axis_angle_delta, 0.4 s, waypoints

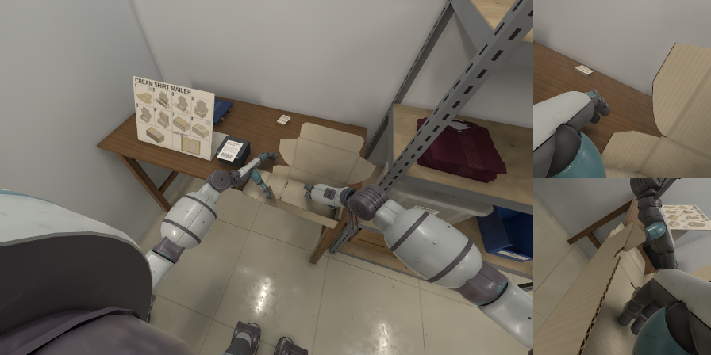R 583 -41 25, 47 -2 -88, 13 99 5, 70, tips 21 13 153, 30 103 155, 5 103 155. L 621 168 32, 19 -86 -48, -98 -19 -5, 119, tips 21 44 130, 30 -159 130, 6 -160 132. Base. Camera 99 24 757, 56 20 -80, 33 -94 0

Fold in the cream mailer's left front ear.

right position: -0.2 -0.1 -1.5; rotation: 0.64 0.65 -0.41 1.2; gripper: 7.1; thumb: 1.7 0.2 0.0; index: 0.1 0.5 0.0; middle: 0.0 0.0 0.0
left position: 1.8 -4.6 -0.2; rotation: -0.05 0.95 0.31 1.0; thumb: 0.1 0.1 -0.1; middle: 0.0 0.0 0.0
